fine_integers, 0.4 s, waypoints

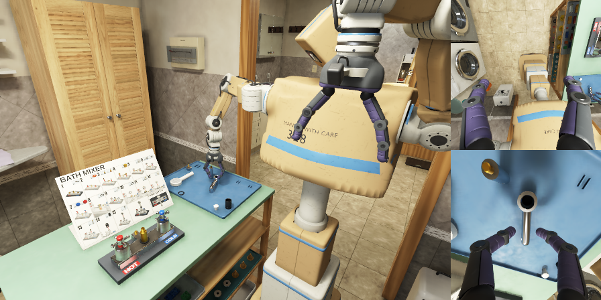R -64 -564 78, 0 -1 -100, -39 92 -1, 35, tips 0 -26 146, 0 25 147. L 386 120 594, 1 0 -100, 0 -100 0, 126, tips 0 75 146, 0 -74 147. Base. Camera 832 220 759, -72 -57 -40, -62 78 1
-6365,-56364,7834,6171,-30788,176,3497,0,-2615,14632,0,2542,14697,38621,12037,59402,31406,-21,194,12610,0,7455,14602,0,-7407,14654,0,0,0

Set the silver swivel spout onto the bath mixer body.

-6489,-56208,6634,6238,-30716,146,3493,0,-2528,14628,0,2459,14686,38621,12026,59475,31406,-24,299,12610,0,7455,14602,0,-7407,14654,21,-2,0
